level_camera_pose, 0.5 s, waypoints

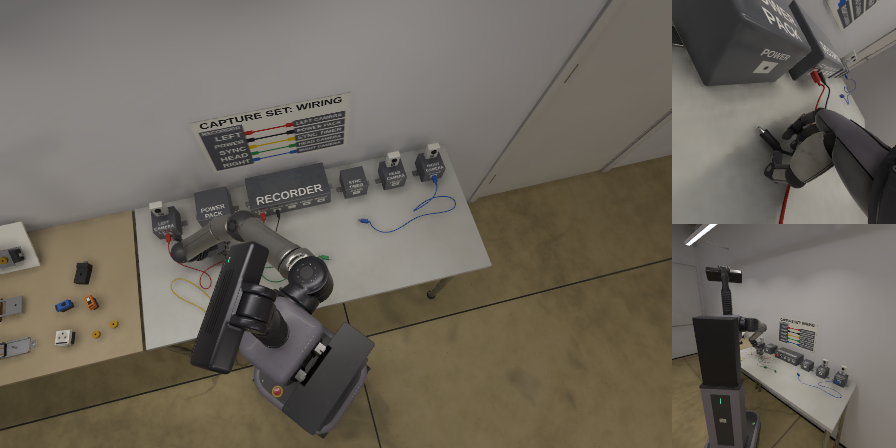R -403 1506 501, 1 100 0, 83 0 55, 12, tips 14 22 91, 14 56 91, 5 36 62, -8 34 56. Base. Camera 1514, 1 93 38, 100 -1 0
R399877375501600500583500555012t500500500i500500500m500500500r500500500 B500500500

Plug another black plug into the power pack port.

R399880375500600500583500556011m500500499r500500499
